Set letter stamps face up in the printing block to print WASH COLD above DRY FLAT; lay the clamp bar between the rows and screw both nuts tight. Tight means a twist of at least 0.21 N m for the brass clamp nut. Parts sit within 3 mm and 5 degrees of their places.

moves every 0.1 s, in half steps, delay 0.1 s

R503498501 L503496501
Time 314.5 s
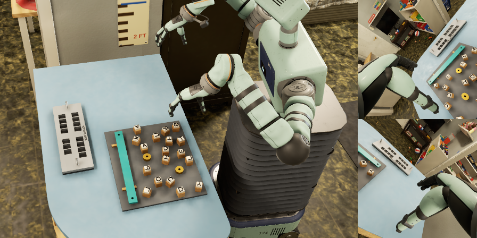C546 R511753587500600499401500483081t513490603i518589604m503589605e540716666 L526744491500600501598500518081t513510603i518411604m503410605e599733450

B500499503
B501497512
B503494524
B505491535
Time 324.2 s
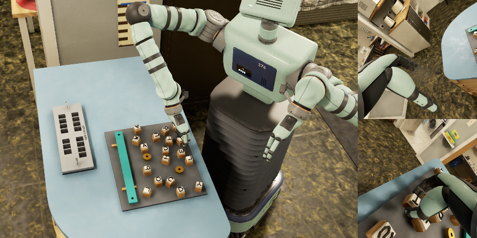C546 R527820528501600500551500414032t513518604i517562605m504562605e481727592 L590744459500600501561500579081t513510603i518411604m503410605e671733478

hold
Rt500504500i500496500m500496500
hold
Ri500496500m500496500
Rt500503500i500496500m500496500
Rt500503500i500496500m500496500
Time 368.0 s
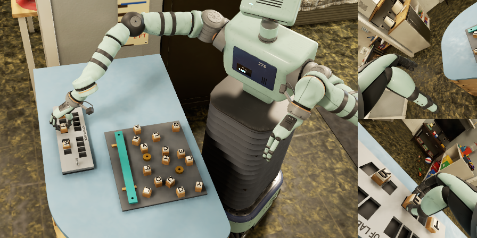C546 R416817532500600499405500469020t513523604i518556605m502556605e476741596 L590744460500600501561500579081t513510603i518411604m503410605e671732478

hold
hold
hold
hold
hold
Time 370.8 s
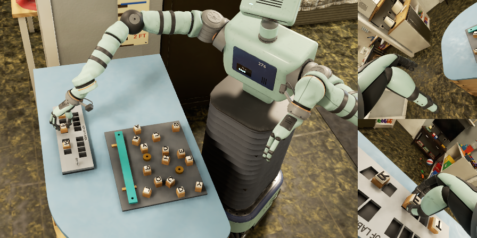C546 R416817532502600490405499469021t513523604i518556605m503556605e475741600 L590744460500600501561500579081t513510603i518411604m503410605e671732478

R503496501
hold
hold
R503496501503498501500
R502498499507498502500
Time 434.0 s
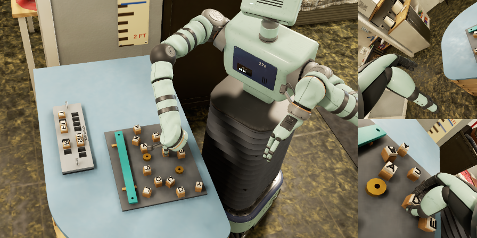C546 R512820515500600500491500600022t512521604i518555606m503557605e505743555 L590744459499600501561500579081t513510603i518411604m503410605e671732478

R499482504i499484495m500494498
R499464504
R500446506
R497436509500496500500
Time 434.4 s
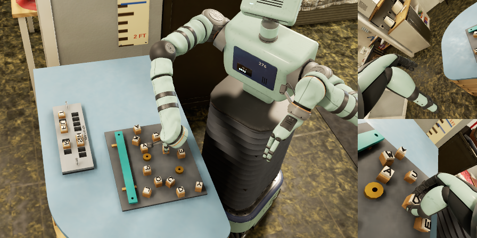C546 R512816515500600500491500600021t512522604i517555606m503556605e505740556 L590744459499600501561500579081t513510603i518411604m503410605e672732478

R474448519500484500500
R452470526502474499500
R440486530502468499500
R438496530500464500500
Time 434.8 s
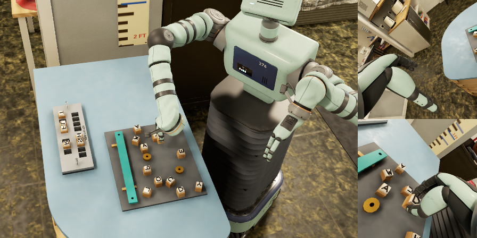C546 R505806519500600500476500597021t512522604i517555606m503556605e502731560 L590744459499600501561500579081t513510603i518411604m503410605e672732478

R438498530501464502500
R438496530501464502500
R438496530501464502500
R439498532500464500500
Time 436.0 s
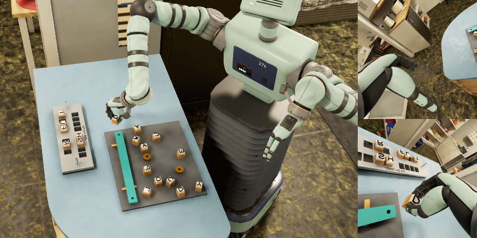C546 R462805538500600500412500547021t512522604i517555606m503556605e485720587 L590744459499600501562500579081t513510603i518411604m503410605e672732478

R440500530501466502500
R438500530501466502500e478514555
R438496530498464501500e474524565
R438496530498464501500
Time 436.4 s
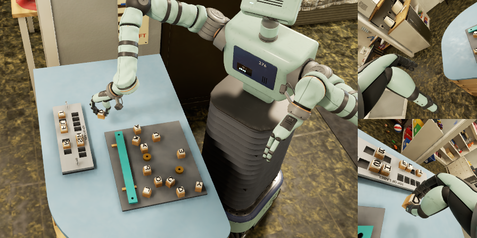C546 R448806544500600500402500521021t512522604i517555606m503556605e481721600 L590744459499600501562500579081t513510603i518411604m503410605e672732478

R438498530498464501500
R440496528498464501500
R438498528500466500500
R438498528500466500500
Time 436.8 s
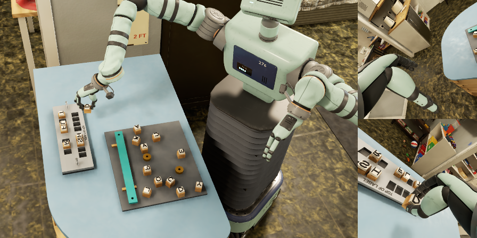C546 R434806550500600500400500493021t512522604i517555606m503556605e477725613 L590744460500600501562500579081t513510603i518411604m503410605e672732478

R445504526498468501500
R455512523498474501500
R473522515498484501500
R494526506
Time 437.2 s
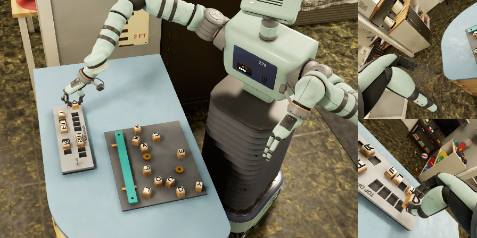C546 R422808555500600500404500471021t512522604i517555606m503556605e476728620 L590744460500600500561500579081t513510603i518411604m503410605e672732478

R501522502
R502514499
hold
hold
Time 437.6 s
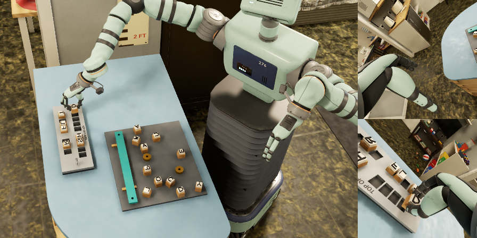C546 R422813555500600499405500470021t512522604i517555606m503556605e475731620 L590744460500600501561500579081t513510603i518411604m503410605e672732478

R503496501
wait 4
R504496499
hold
hold
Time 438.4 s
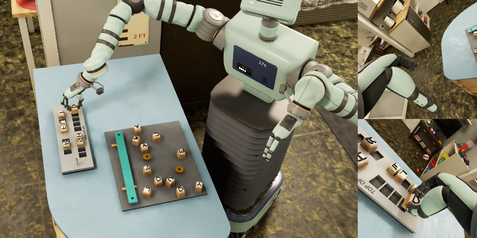C546 R422813554500600499405500470021t512522604i517555606m503556605e475731619 L590744460500600501561500579081t513510603i518411604m503410605e672732478

hold
R501500502
R501506502500502500500
R501510502
R501510502
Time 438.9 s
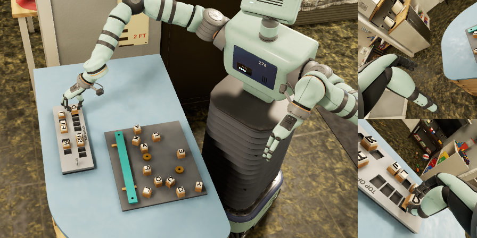C546 R422814554500600499404500471021t512522604i517555606m503556605e475732619 L590744460500600501561500579081t513510603i518411604m503410605e672732478

R501508502
R503504501
R503500501
hold
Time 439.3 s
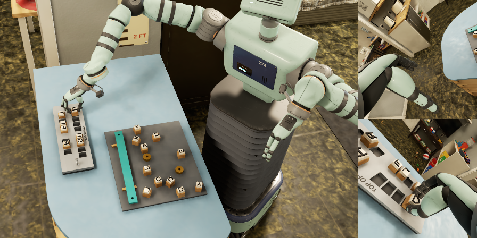C546 R422817554500600499404500471021t512522604i517555606m503556605e475733618 L590744460500600501561500579081t513510603i518411604m503410605e672732478

hold
R502498499500502500500
hold
R501498502500502500500
R501496502
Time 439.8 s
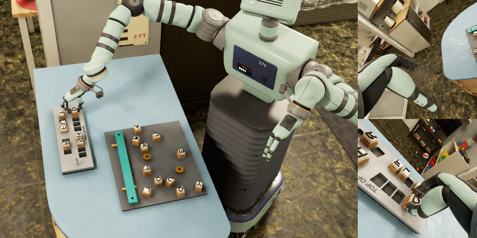C546 R422817554500600499404500472021t512522604i517555606m503556605e475733617 L590744460500600501561500579081t513510603i518411604m503410605e672732478

hold
R503496501
hold
R503498501
Rt503520494i500483494m500495499
R501500502
hold
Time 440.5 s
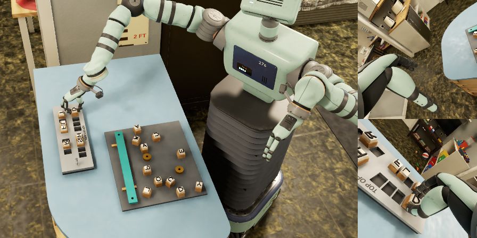C546 R422817554500600499404500472021t512522604i517555606m503556605e475733617 L590744460500600501561500579081t513510603i518411604m503410605e672732478

R503500501
hold
R503500501
hold
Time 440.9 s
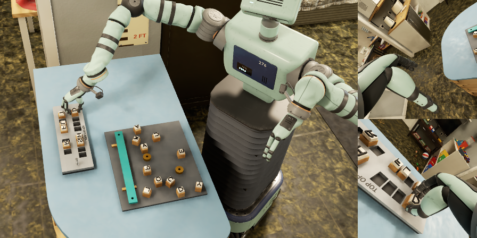C546 R422818554500600500404500472021t513522604i518554606m503556605e475734617 L590744460500600501561500579081t513510603i518411604m503410605e672732478

R503498501
R503498501
R503500501
hold
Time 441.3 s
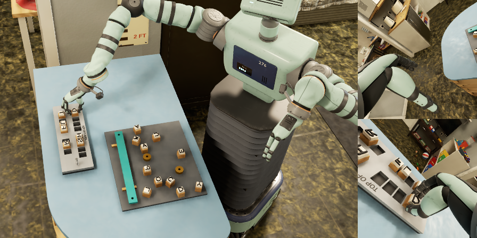C546 R422818554500600500404500472021t513522604i518554606m503556605e475734617 L590744460500600501561500579081t513510603i518411604m503410605e672732478

R500500500
hold
R503498501
R503500501
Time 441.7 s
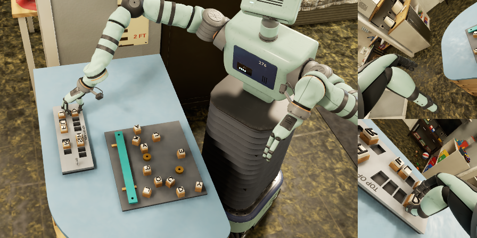C546 R422819554500600499404500472021t513522605i518554606m503556605e475734617 L590744460500600501561500579081t513510603i518411604m503410605e672732478

hold
R503498501
R503500501
hold
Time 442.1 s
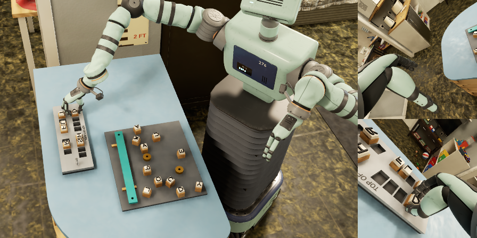C546 R422819554500600499404500473021t513522605i518554606m503556605e475734617 L590744460500600501561500579081t513510603i518411604m503410605e672732478

hold
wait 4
R503498501t501511497i499492497m500498499
Rt501500500i500499500m500499500
Rt500499500i500501500m500501500
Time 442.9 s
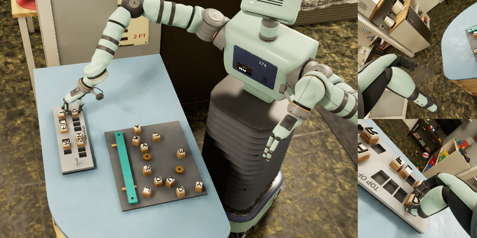C546 R422819554500600499404500473021t513521605i518554606m503556605e475735617 L590744460500600501561500579081t513510603i518411604m503410605e672732478

Rt500499500i500502500m500502500
R501496502t500499500i500502500m500503500
Rt500498500i500503500m500503500
Rt500496500i500506500m500504500
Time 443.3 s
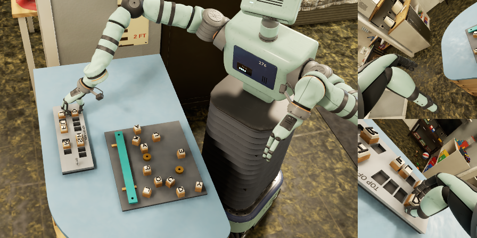C546 R422819554500600500404500472026t513519605i518557606m503558605e475735617 L590744460500600501561500579081t513510603i518411604m503410605e672732478

Rt500497500i500505500
Rt500499500i500503499m501502500
Rt500501500
R503496501m501501500
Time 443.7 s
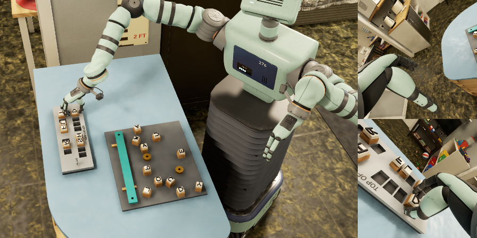C546 R422819554500600499404500472032t513516605i518562606m503561605e475734617 L590744460500600501561500579081t513510603i518411604m503410605e672732478

R503492501
R503484501
R503474501i500499500
R503468501
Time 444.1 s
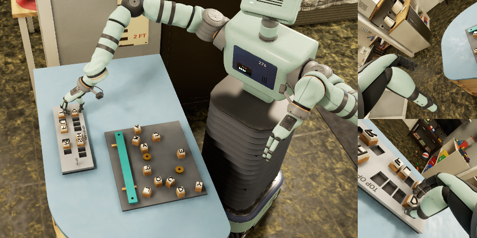C546 R422817554500600499404500473031t513517605i518562605m504561605e475734617 L589744460500600501561500579081t513510603i518411604m503410605e672732478

R503466501
R501474502
R501488502
hold
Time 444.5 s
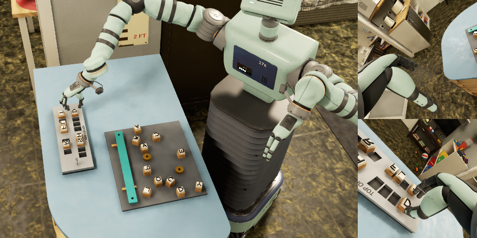C546 R422812554500600499404500472031t513517605i518561605m504561605e475731619 L590744460500600501561500579081t513510603i518411604m503410605e672732478

hold
R508482499
R514466498
R527458498501506502500
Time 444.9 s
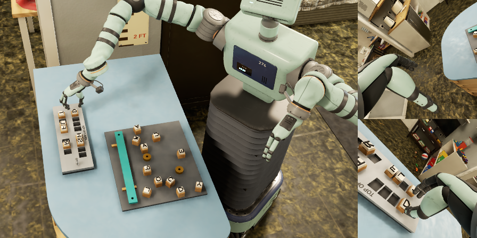C546 R422810554500600499404500472031t513517605i518561605m504562605e476730620 L589744460500600501561500579081t513510603i518411604m503410605e672732478

R537454497500514500500t500498500i500502500m500501500
R544466492500522500500
R551482490500530500500
R551490488500534500500
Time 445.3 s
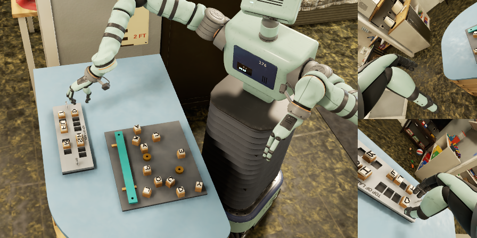C546 R431802553500600499401499485033t513516605i518562605m504562605e477726621 L590744460500600500561500579081t513510603i518411604m503410605e672732478

R548494487500534500500
R548498487500534500500
R549500489502534499500
R549498491502534499500
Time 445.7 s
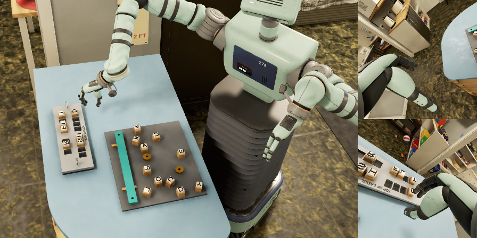C546 R441802550499600499401499512034t513516605i518563605m504562605e478723614 L590744460500600501561500579081t513510603i518411604m503410605e672732478

R549498491500534500500
R549498491500534500500
R549498489500534500500
R548498487500534500500
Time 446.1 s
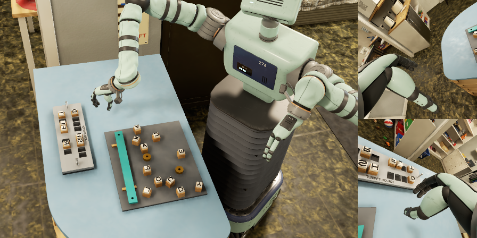C546 R452802548499600499407499538034t513516605i518563605m504562605e479721605 L590744460500600501561500579081t513510603i518411604m503410605e672732478

R546496487502534499500
R548496491501534497500
R550496492499534498500
R549496491500534500500
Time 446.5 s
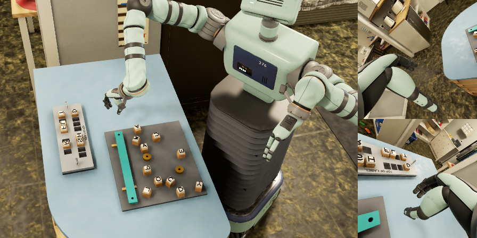C546 R463802545499600500421499561034t513516605i518563605m504562605e482721596 L590744459500600501561500579081t513510603i518411604m503410605e672732478

R548498491500534500500
R548498491499534498500
R548498491499532498500
R546502492500530500500
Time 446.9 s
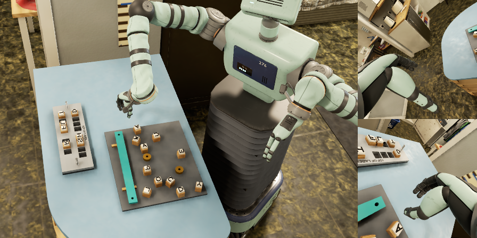C546 R474802542499600499439500580034t513516605i518563605m504562605e484722589 L590744459500600501561500579081t513510603i518411604m503410605e672732478

R545506490500526500500
R537510492499516498500
R528514495499508498500
R516510499
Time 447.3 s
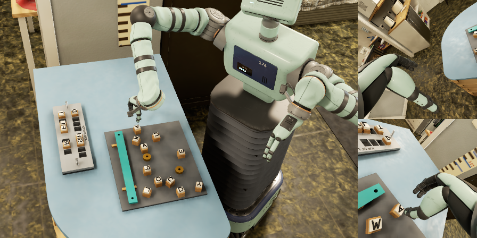C546 R483804540499600500453500588034t513516605i518563605m504562605e486724583 L590744459500600501561500579081t513510603i518411604m503410605e672732478

R505502503500500500500
hold
hold
R501496502
hold
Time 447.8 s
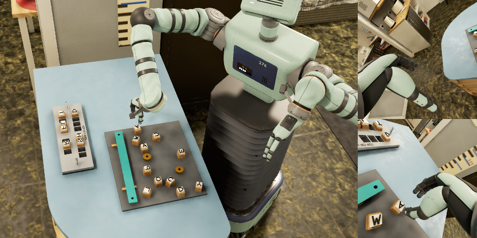C546 R484805540499600500454499589034t513516605i518563605m504562605e486726582 L590744459499600501561500579081t513510603i518411604m503410605e672732478

R501500502
R501508502
R498516501
R498522501
R498528501
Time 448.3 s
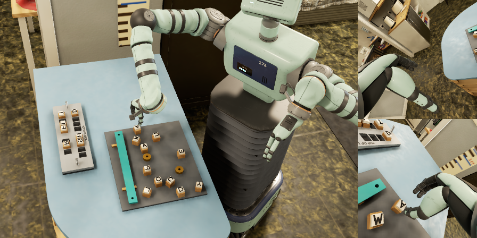C546 R484807540499600500454499589034t513516605i518563605m504562605e486727581 L590744459499600501561500579081t513510603i518411604m503410605e672732478

R500534500497500499500
R501534502
R499530504
R499524504
